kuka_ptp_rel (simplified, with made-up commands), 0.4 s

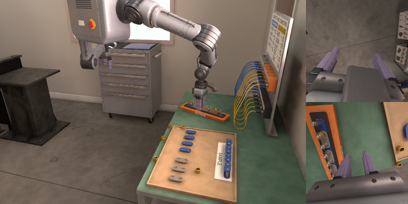R joints 33 71 -70 101 -58 -22 10, 332 -419 932, 1 0 -100, -98 -17 -1, 32. L joints 2 5 35 103 10 -107 -44, 361 500 1008, 0 0 -100, 0 -100 0, 94. Torso joints 634. Base. Camera -777 -1092 1539, 66 63 -41, 68 -73 -2

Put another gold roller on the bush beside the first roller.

R: PTP_REL {A1 -7.77, A2 5.32, A3 -3.54, A4 13.96, A5 8.27, A6 -7.98, A7 -0.69}
